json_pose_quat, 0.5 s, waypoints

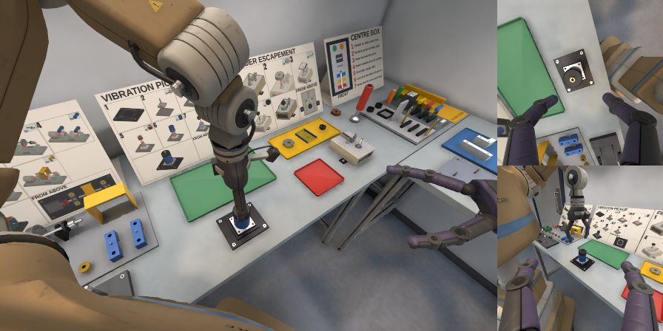R 368 -129 261, -16 95 -26, 99 15 -5, 126, tips 0 -74 146, 0 74 147. L 310 162 164, 1 -1 -100, -77 -64 0, 70, tips 0 44 146, 0 -43 147. Base. Camera 92 31 549, 62 28 -73, 41 -91 0
{"right": {"position": [0.368, -0.129, 0.261], "rotation": [0.475, -0.527, -0.592, -0.381], "gripper": 0.126, "thumb": [0.000, -0.074, 0.146], "index": [0.000, 0.074, 0.147]}, "left": {"position": [0.310, 0.162, 0.164], "rotation": [0.002, 0.906, -0.424, 0.004], "gripper": 0.070, "thumb": [0.000, 0.044, 0.146], "index": [0.000, -0.043, 0.147]}, "base": [0.000, 0.000, 0.000]}

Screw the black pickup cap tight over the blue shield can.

{"right": {"position": [0.369, -0.129, 0.261], "rotation": [0.475, -0.528, -0.592, -0.381]}, "left": {"position": [0.299, 0.162, 0.183], "rotation": [0.002, 0.906, -0.424, 0.000]}}
